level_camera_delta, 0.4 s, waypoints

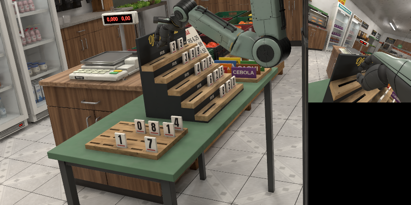R -12 317 1625, -31 91 29, -13 -34 93, 0, tips 25 68 139, 27 104 150, 7 41 110, -13 46 71. Base. Camera 1391, -4 32 95, 99 13 0

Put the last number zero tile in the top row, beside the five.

R437569385502537498500t497500500i500500500m500500500r500500501 B500500500
